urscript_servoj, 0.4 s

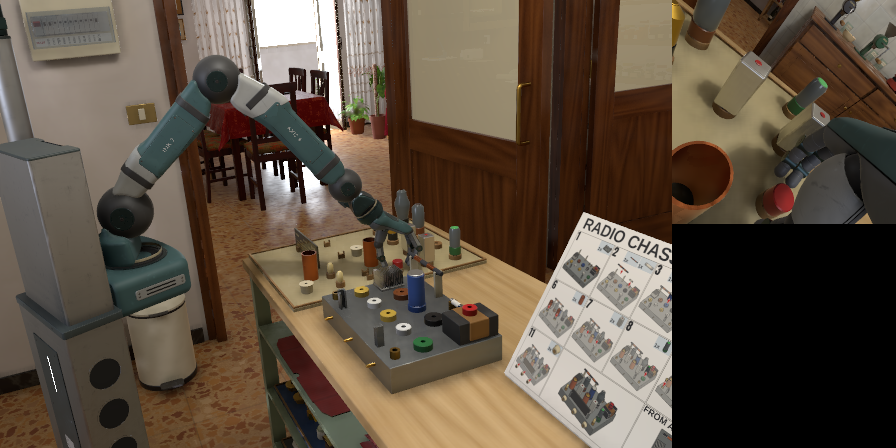R joints 33 36 106 1 0, 560 -312 854, 0 0 -100, 84 -55 0, 44, tips 15 17 124, 21 76 125, 4 76 125. Torso joints 582. Base. Camera -461 -1239 1422, 64 70 -32, 72 -69 -8
servoj([0.5831, 0.6229, 1.8554, 0.0171, -0.0044])
rq_move(137)
set_thumb([0.015, 0.017, 0.124])
set_index([0.021, 0.076, 0.125])
set_middle([0.004, 0.076, 0.125])
set_torso([0.582])
set_base([0.000, 0.000, 0.0000])

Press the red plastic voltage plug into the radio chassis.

servoj([0.5835, 0.6239, 1.8554, 0.0150, -0.0047])
rq_move(167)
set_thumb([0.015, 0.023, 0.124])
set_index([0.021, 0.071, 0.125])
set_middle([0.005, 0.071, 0.125])
set_base([0.000, 0.000, -0.0006])
